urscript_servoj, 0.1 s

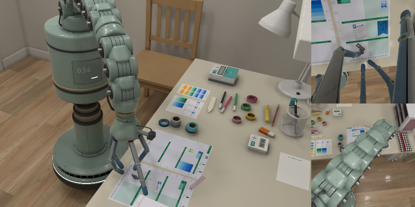R joints -4 27 2 6 -1 22 105, 684 16 36, 11 -1 -99, -24 -97 -2, 30, tips 0 -23 192, 138 -45 165, 12 17 191, -12 17 191, -136 -44 168. Torso joints 123. Camera 1366 -188 807, -75 32 -58, 36 93 4
servoj([-0.0692, 0.4800, 0.0273, 0.1115, -0.0198, 0.3835, 1.8384])
rq_move(212)
set_thumb([0.000, -0.023, 0.192])
set_index([0.138, -0.045, 0.165])
set_middle([0.012, 0.017, 0.191])
set_ring([-0.012, 0.017, 0.191])
set_little([-0.136, -0.044, 0.168])
set_torso([0.123])

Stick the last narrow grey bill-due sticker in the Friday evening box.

servoj([-0.0518, 0.4646, 0.0432, 0.1315, 0.0474, 0.3697, 1.7893])
set_thumb([0.000, -0.022, 0.191])
set_index([0.139, -0.045, 0.165])
set_middle([0.013, 0.017, 0.191])
set_ring([-0.013, 0.017, 0.191])
set_little([-0.139, -0.046, 0.164])
